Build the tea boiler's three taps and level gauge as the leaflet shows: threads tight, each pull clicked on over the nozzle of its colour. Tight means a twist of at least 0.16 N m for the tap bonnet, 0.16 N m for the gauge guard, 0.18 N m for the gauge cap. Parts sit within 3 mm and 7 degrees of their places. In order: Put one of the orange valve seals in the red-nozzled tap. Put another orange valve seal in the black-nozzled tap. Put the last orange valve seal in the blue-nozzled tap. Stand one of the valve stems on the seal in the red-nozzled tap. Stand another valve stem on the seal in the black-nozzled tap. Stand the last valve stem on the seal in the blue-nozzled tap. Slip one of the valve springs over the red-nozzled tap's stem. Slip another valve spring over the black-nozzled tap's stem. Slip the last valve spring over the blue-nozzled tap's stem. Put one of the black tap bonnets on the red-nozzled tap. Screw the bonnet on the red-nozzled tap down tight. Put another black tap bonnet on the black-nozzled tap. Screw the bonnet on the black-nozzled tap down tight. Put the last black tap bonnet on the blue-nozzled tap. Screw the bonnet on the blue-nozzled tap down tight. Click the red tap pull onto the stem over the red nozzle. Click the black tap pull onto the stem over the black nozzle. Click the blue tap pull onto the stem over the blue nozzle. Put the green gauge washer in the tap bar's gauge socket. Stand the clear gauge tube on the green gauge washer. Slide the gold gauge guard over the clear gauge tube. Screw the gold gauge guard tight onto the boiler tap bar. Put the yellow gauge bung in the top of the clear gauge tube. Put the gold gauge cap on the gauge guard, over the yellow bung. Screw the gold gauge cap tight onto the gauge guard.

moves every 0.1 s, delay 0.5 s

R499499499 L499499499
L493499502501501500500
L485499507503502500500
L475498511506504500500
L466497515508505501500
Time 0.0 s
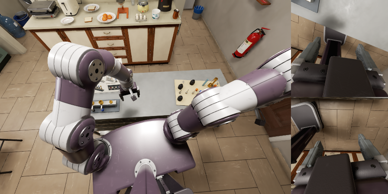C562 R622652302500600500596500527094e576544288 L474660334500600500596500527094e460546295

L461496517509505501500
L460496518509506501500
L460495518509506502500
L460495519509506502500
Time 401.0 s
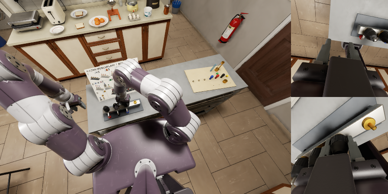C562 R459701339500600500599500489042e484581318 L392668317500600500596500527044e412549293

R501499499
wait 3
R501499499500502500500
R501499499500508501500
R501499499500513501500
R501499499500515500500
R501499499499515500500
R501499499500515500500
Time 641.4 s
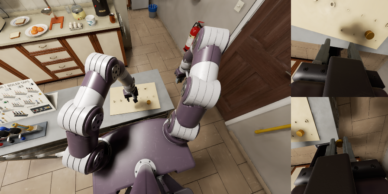C562 R562669371499600500597501526020e551557329 L476687343499600500597501526052e466568312

L526524507
L523526505501500499497
L519521504
L513514503
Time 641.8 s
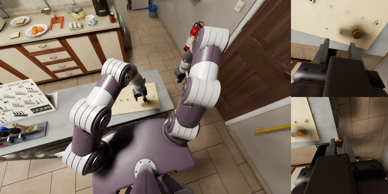C562 R562669371499600500597501526020e550557329 L491693347499600500597501526052e475576313

L506506501
hold
hold
L499499500500500500503
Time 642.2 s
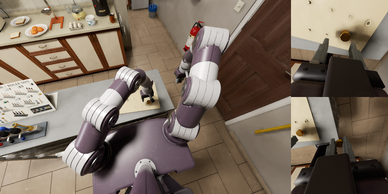C562 R562669371499600500597500526020e550557328 L503703350499600499597501525052e483589315

hold
L500499499501500500497
hold
L499499499500500500497
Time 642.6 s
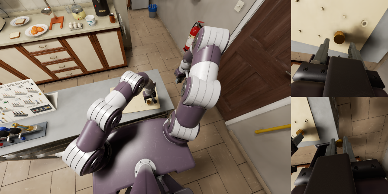C562 R562669371499600500597501526020e550557328 L506707351500600500597500526052e484594315

hold
hold
hold
hold
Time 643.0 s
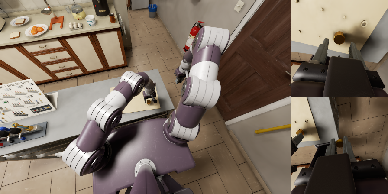C562 R562669371499600500597501526020e550557328 L506707351500600500597500526053e485594315

L499499498
R498499499 L498499498
hold
hold
hold
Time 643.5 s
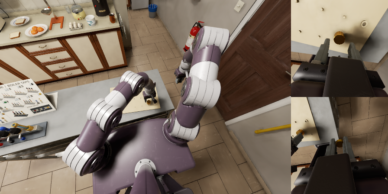C562 R562669371499600500597501526020e550557328 L506707351500600500597500526050e485594315

L499503499
L499508499500500500503
L499513499
L500516499500500499494
L500517499
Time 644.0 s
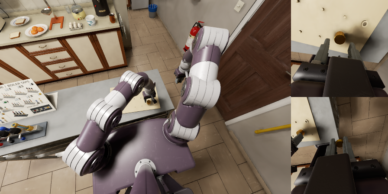C562 R561669371499600500597501526020e550557329 L506707351500600500597500526050e484594315

L500516499
L500513499
L500509499
L499504499501500500500
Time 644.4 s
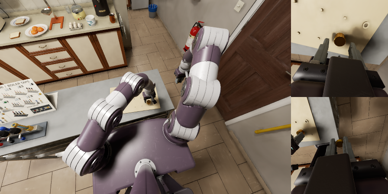C562 R561669371499600500597501526020e550557329 L506711351500600500597501526053e485597316

hold
hold
hold
L500499499500500500495
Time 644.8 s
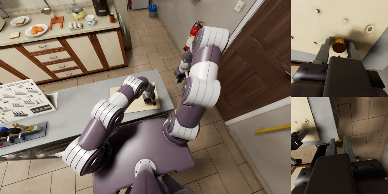C562 R561669371499600500597501526020e550557329 L506718351500600499597500526047e485604316

hold
L499499498500500500495
L499499498500500500495
L499499499500500500495
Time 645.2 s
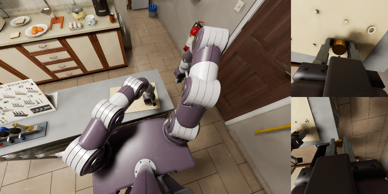C562 R561669371499600500597501526020e550557329 L506719351500600500597500526047e485605316

L499499499500500500495
L499499499500500500495
hold
L500499499500500500495
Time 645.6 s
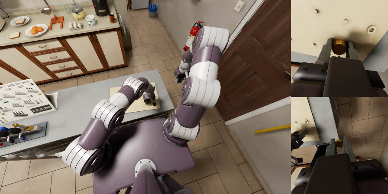C562 R561669371499600500597501526020e550557329 L506719351500600500597500526037e485605316

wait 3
L499489499
L498478498501500499500
L495470497
L489467497
L478471494
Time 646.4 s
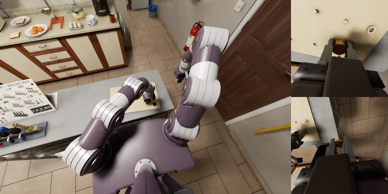C562 R561669371499600500597501526020e550557329 L506719351500600500597500526034e485605316

L469478492
L464481491
L462481490
L461481489
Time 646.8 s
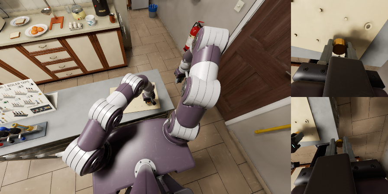C562 R561669371499600500597501526020e550557328 L505712351501600501597499526034e484597316

L461482489
L461482490
L461482490
L461481490
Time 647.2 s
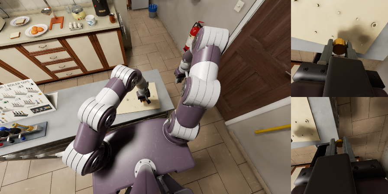C562 R561669371499600500597501526020e550557329 L493701348501600501597498526034e477584315

L461482489
L461482490
L461482490
L461482489
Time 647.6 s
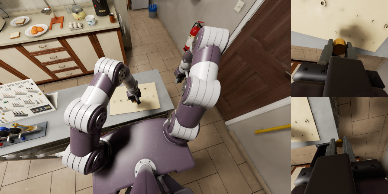C562 R562669371499600500597501526020e550557329 L477694344501600501597498525034e466574314

L462483489
L462483490
L461483490
L461482489
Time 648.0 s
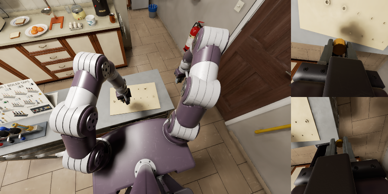C562 R562669371499600500597501526020e551557329 L460686340501600501597498525034e455565311

L461482489
L461482490
L461482490
L461482491
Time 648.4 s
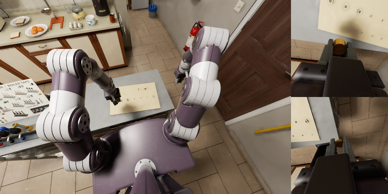C562 R562669371499600500597501526020e551557329 L444679336501600501597498525034e444558306

L462483491
L469487492
L478491495
L488494497
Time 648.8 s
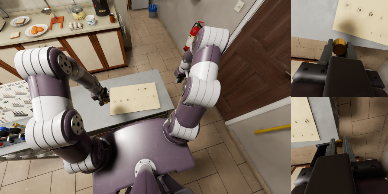C562 R562669371499600500597501526020e551557329 L428671332502600501597498526034e434552299

hold
L500499499
hold
R500499498
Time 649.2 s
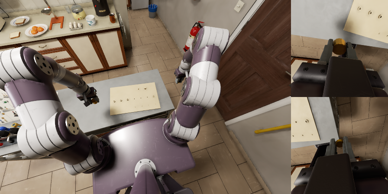C562 R562669371499600500597501526020e551557329 L413665328501600501597498526034e427548293

hold
B500501500
B500505500
B500511500
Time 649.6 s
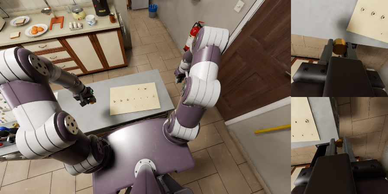C562 R562669371499600500597501526020e551557329 L410663328501600500597499526034e426548292

B500518500
B499524500
B499529499
B499535499
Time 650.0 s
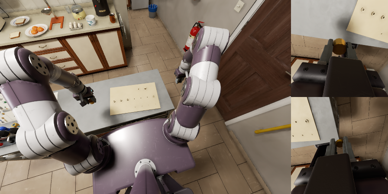C562 R562669371499600500597501526020e551557329 L410663328501600500597499526034e425548292

B499540500
B499545500
B500549499
B500554499
